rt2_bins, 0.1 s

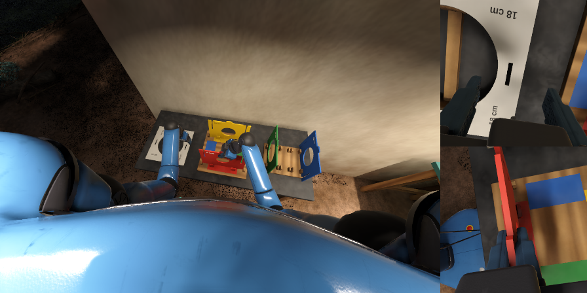R 420 45 979, 3 50 -87, 100 -5 0, 10. L 521 304 888, 17 -1 -99, -5 -100 0, 76. Base. Camera 93 8 1725, 45 6 -89, 13 -99 0

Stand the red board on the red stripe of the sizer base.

0 128 127 123 128 128 128 254 128 128 128 128 128 128 49 128 128 128
